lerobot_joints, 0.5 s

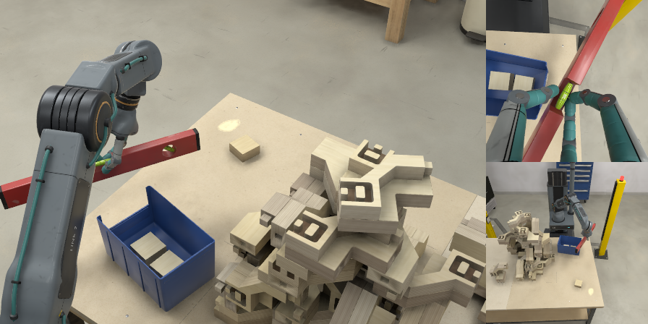R joints -24 45 68 -15 105 -73, 521 275 213, -43 16 -89, 49 87 -8, 14, tips 0 -23 146, 6 10 141, -6 9 141. Torso joints 245. Camera -162 -584 1189, 60 42 -68, 57 -82 -1
{"j1.pos": -23.8, "j2.pos": 45.2, "j3.pos": 67.7, "j4.pos": -15.2, "j5.pos": 105.2, "j6.pos": -72.9, "grip.pos": 10, "thumb_x.pos": 0.0, "thumb_y.pos": -22.9, "thumb_z.pos": 145.6, "index_x.pos": 6.2, "index_y.pos": 9.5, "index_z.pos": 140.8, "middle_x.pos": -5.9, "middle_y.pos": 9.4, "middle_z.pos": 141.1, "t1.pos": 245.5}

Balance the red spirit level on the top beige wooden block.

{"j1.pos": -12.8, "j2.pos": 35.2, "j3.pos": 67.8, "j4.pos": -12.5, "j5.pos": 110.1, "j6.pos": -57.0, "grip.pos": 0, "thumb_x.pos": 0.0, "thumb_y.pos": -2.3, "thumb_z.pos": 135.5, "index_x.pos": -3.5, "index_y.pos": -2.1, "index_z.pos": 131.7, "middle_x.pos": 5.9, "middle_y.pos": -3.6, "middle_z.pos": 131.2, "t1.pos": 245.6}
